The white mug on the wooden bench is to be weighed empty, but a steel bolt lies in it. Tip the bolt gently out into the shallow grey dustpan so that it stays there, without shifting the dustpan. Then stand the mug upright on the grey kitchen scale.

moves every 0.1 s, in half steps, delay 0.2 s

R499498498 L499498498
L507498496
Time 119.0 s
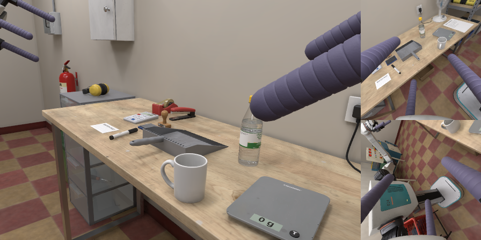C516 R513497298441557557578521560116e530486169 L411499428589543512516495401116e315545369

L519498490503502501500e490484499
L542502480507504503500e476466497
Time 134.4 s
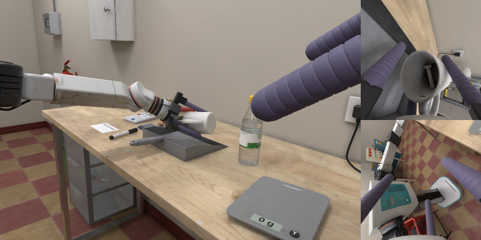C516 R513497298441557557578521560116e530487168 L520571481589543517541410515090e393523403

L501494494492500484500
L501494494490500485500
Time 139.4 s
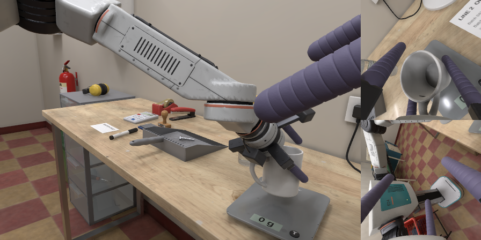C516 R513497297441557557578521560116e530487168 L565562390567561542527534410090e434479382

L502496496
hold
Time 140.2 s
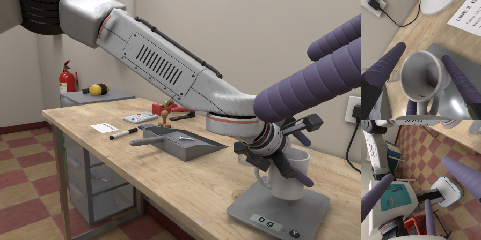C516 R513497297441557557578521560116e530487168 L567563388570557544522541412090e437479380

hold
L496496501
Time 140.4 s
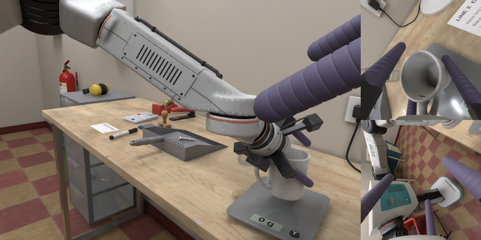C516 R513497297441557557578521560116e530487168 L567563388570557544522541412090e437479380

hold
hold
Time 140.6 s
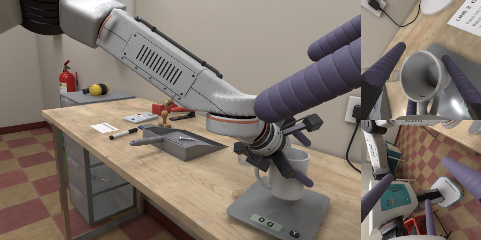C516 R513497297441557557578521560116e530487168 L567563388570557544522541412090e437479380

hold
L494506499
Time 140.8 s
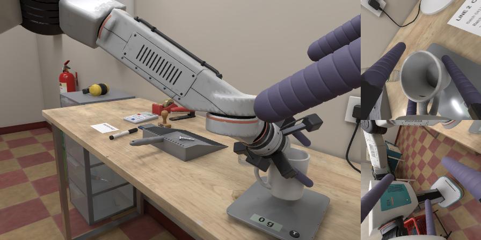C516 R513497297441557557578521560116e530487168 L567563388570557544522541412090e437479380

L494516499
L496522501
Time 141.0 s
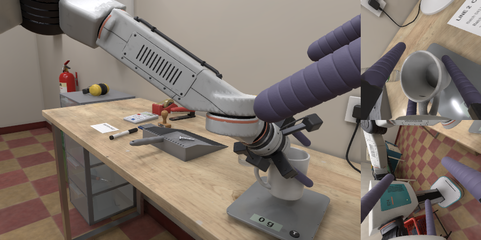C516 R513497297441557557578521560116e530487168 L567563388570557544522541412090e437479380

L497522499
L497518499
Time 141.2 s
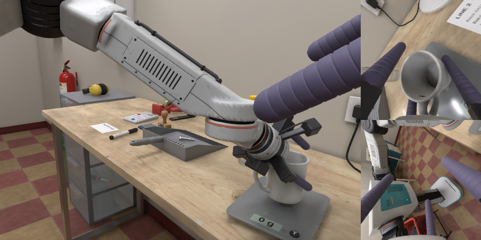C516 R513497297441557557578521560116e530487168 L567565388570557544522541412090e438481380

L496510501
hold
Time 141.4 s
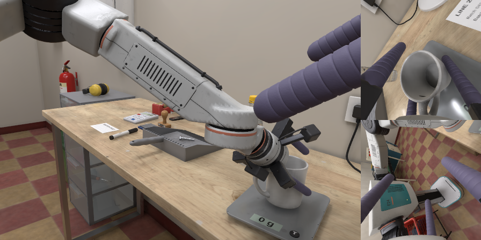C516 R513497297441557557578521560116e530487168 L567568388570557544522541412090e438483380

hold
hold
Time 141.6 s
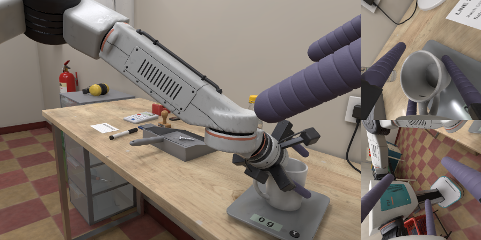C516 R513497297441557557578521560116e530487168 L567569388570557544522541412090e439484380

L497500499
L497500499500498500526
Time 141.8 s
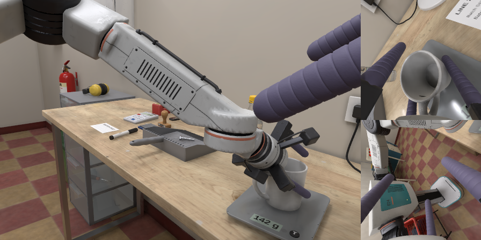C516 R513497297441557557578521560116e530487168 L567569388570557544522541412090e439484380

hold
hold
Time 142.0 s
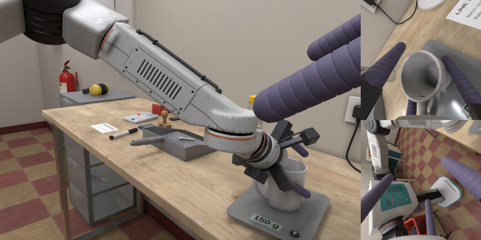C516 R513497297441557557578521560116e530487168 L567569388570557544522541412090e439484380

hold
L496496501
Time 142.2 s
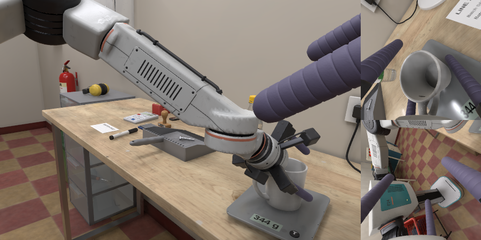C516 R513497297441557557578521560116e530487168 L567570388569557544523541412115e439484380

L491488497
L482478490
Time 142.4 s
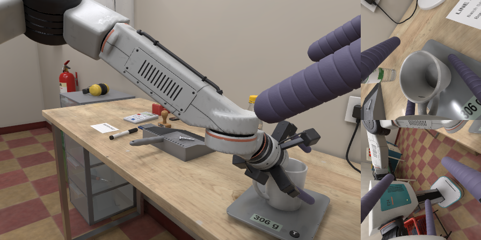C516 R513497297441557557578521560116e530487168 L567570388569557544523541412116e439484380

L469462482
L459444477
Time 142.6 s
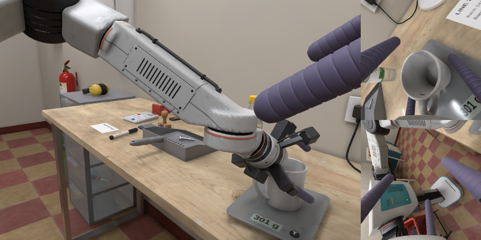C516 R513497297441557557578521560116e530487168 L566568388569557544523541412116e439483380

L451434470
L448430467
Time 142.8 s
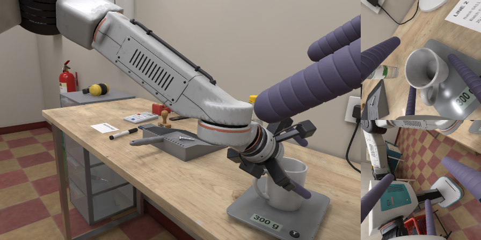C516 R513497297441557557578521560116e530487168 L562564385570556544523541412116e436479381

L449432469
L455440472
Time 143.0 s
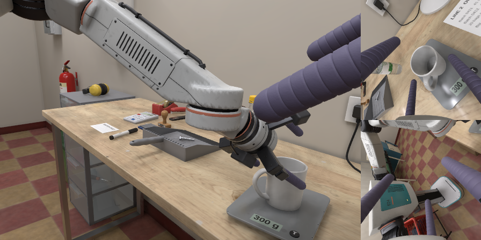C516 R513497297441557557578521560116e530487168 L557556382570556544523541412116e432473381

L468456480
L480474487
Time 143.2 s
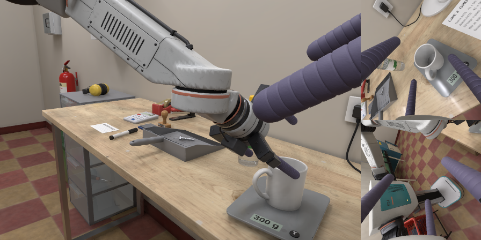C516 R513497297441557557578521560116e530487168 L551549379570556544523541412116e427467382

L489488495
hold
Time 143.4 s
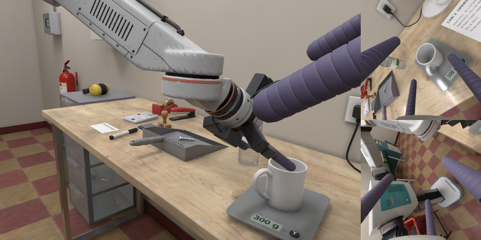C516 R513497297441557557578521560116e530487168 L548545377570556544523541412116e424463382

hold
hold
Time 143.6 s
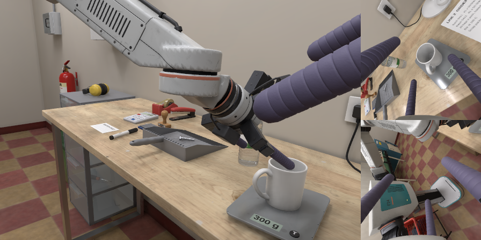C516 R513497297441557557578521560116e530487168 L548544376570557544523541412116e423462381

hold
hold
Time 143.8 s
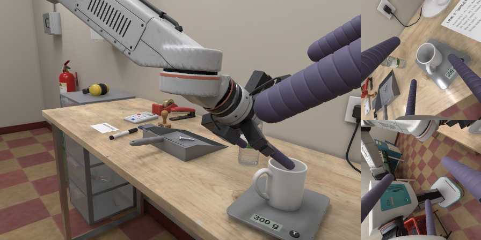C516 R513497297441557557578521560116e530487168 L548544376569557544523541412116e423461381

hold
hold
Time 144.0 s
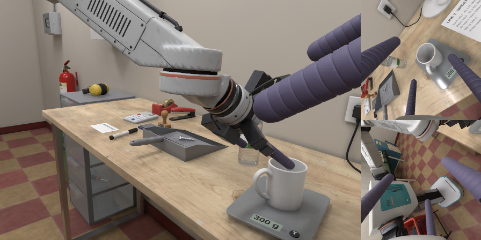C516 R513497297441557557578521560116e530487168 L548544376569557544523541412116e423461381

hold
hold
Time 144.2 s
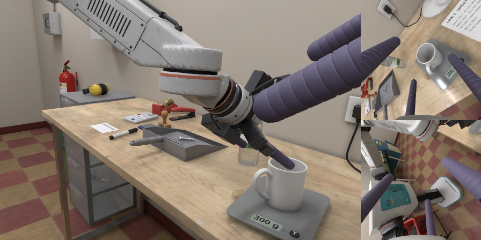C516 R513497297441557557578521560116e530487168 L548544376569557544523541412116e423461381

hold
hold
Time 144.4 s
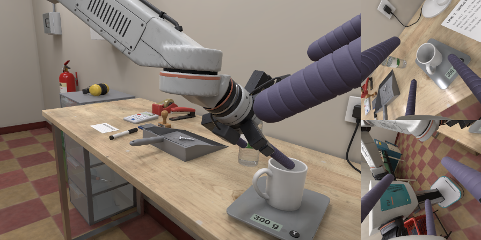C516 R513497297441557557578521560116e530487168 L548544376569557544523541412116e423461381

hold
hold
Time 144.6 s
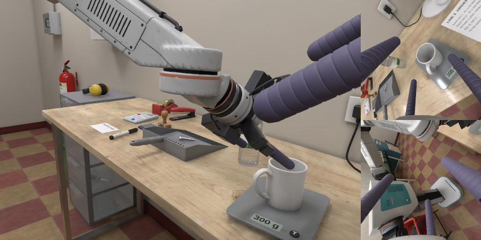C516 R513497297441557557578521560116e530487168 L548544376569557544523541412116e423461381

hold
hold
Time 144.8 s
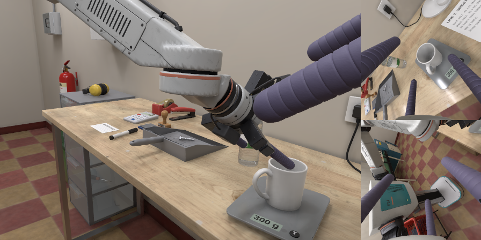C516 R513497297441557557578521560116e530487168 L548544376569557544523541412116e423461381

hold
hold
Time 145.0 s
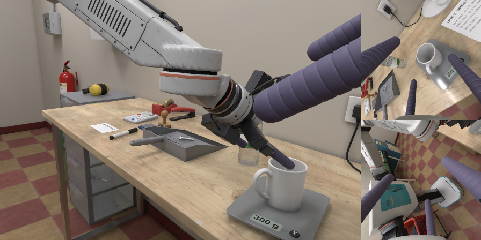C516 R513497297441557557578521560116e530487168 L548544376569557544523541412116e423461381

done
